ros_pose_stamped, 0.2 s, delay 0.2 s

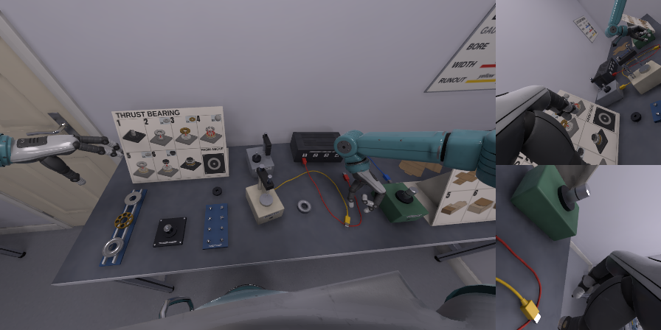R 315 -420 96, -40 24 -88, -58 -82 4, 18, tips 15 24 124, 15 70 125, 6 43 74. L 460 330 271, 16 -30 -94, -44 83 -34, 96, tips 15 12 123, 21 -106 124, 4 -106 125. Base. Camera 117 -12 602, 65 -10 -75, -16 -99 0
right_pose: {position: {x: 0.3147, y: -0.4199, z: 0.0961}, orientation: {x: -0.924, y: 0.297, z: 0.234, w: 0.056}}
right_gripper: {position: 0.0177}
right_thumb: {thumb_x: 0.0149, thumb_y: 0.0240, thumb_z: 0.1240}
right_index: {index_x: 0.0153, index_y: 0.0700, index_z: 0.1251}
right_middle: {middle_x: 0.0062, middle_y: 0.0434, middle_z: 0.0743}
left_pose: {position: {x: 0.4601, y: 0.3300, z: 0.2714}, orientation: {x: -0.240, y: 0.955, z: -0.169, w: 0.041}}
left_gripper: {position: 0.0960}
left_thumb: {thumb_x: 0.0152, thumb_y: 0.0120, thumb_z: 0.1231}
left_index: {index_x: 0.0212, index_y: -0.1057, index_z: 0.1242}
left_middle: {middle_x: 0.0041, middle_y: -0.1062, middle_z: 0.1253}
base: {forward: 0.0000, left: 0.0000, turn_left: 0.000}

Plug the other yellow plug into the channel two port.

right_pose: {position: {x: 0.3141, y: -0.4192, z: 0.0752}, orientation: {x: -0.923, y: 0.299, z: 0.236, w: 0.056}}
right_thumb: {thumb_x: 0.0150, thumb_y: 0.0240, thumb_z: 0.1240}
right_index: {index_x: 0.0150, index_y: 0.0700, index_z: 0.1251}
right_middle: {middle_x: 0.0062, middle_y: 0.0439, middle_z: 0.0741}
left_pose: {position: {x: 0.4601, y: 0.3301, z: 0.2712}, orientation: {x: -0.240, y: 0.955, z: -0.169, w: 0.041}}
base: {forward: -0.0001, left: 0.0000, turn_left: 0.000}
